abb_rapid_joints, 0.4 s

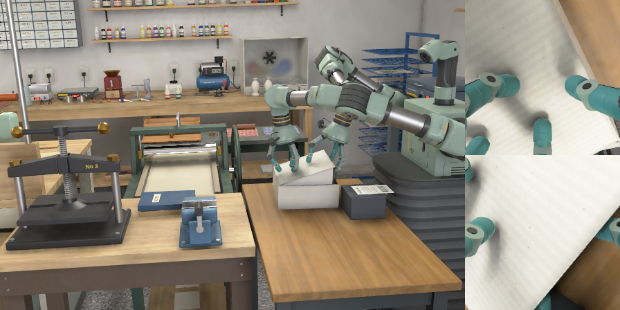R joints 127 15 -109 124 -109 85 85, 416 -31 116, 36 -3 -93, -93 7 -36, 92, tips 0 -54 147, 47 26 146, -47 26 146. L joints 114 -3 -115 57 -84 107 13, 540 -34 113, -14 1 -99, 99 -7 -14, 45, tips 0 31 147, 27 -15 146, -26 -15 147. Torso joints 261. Base. Camera 834 1603 622, -6 -96 -27, -100 7 -3
T_ROB_R: MoveAbsJ [127.2,14.9,-108.6,124.4,-108.8,84.5,85.2], vmax, fine, tool0;
T_ROB_R: g_MoveTo 91.7;
T_ROB_R: Set_thumb [0.0,-54.0,146.7];
T_ROB_R: Set_index [47.2,26.3,146.3];
T_ROB_R: Set_middle [-46.5,26.4,146.2];
T_ROB_L: MoveAbsJ [113.6,-3.2,-114.8,56.6,-84.4,107.3,13.5], vmax, fine, tool0;
T_ROB_L: g_MoveTo 45.3;
T_ROB_L: Set_thumb [0.0,30.7,146.6];
T_ROB_L: Set_index [26.9,-15.3,146.4];
T_ROB_L: Set_middle [-26.3,-15.1,146.5];
Set_torso [261.1];
Set_base [0.0,0.0,0.0];

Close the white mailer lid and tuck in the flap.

T_ROB_R: MoveAbsJ [127.3,14.6,-109.0,125.4,-110.4,84.4,86.9], vmax, fine, tool0;
T_ROB_R: g_MoveTo 89.5;
T_ROB_R: Set_thumb [0.0,-54.2,146.7];
T_ROB_R: Set_index [45.6,24.9,146.9];
T_ROB_R: Set_middle [-45.5,25.4,146.2];
T_ROB_L: MoveAbsJ [113.5,-3.0,-114.8,57.2,-84.5,106.8,13.9], vmax, fine, tool0;
T_ROB_L: g_MoveTo 48.6;
T_ROB_L: Set_thumb [0.0,31.3,146.4];
T_ROB_L: Set_index [28.0,-16.0,146.8];
T_ROB_L: Set_middle [-28.1,-19.1,147.7];
Set_base [0.2,0.0,0.0];
